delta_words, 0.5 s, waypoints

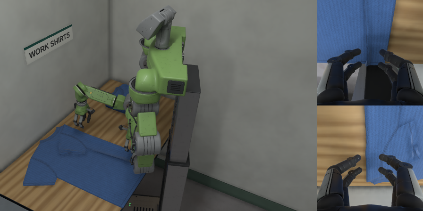R -360 1286 1504, -1 100 0, -40 0 -92, 42, tips 18 -29 147, 18 29 147, -18 29 147, -18 -29 147. L -34 1266 1293, 1 100 1, 40 -1 92, 42, tips 18 29 147, 18 -29 147, -18 -29 146, -18 29 147. Base. Camera 2195, 5 59 80, 100 -9 0

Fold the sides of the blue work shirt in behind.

R right 63 up 61 near 14 tipaway 0 open 1t500500500i500500500m500500500r500500500 L left 109 up 41 near 99 tipleft 1 open 1t500500500i500499500m500499500r500500500 B500500499
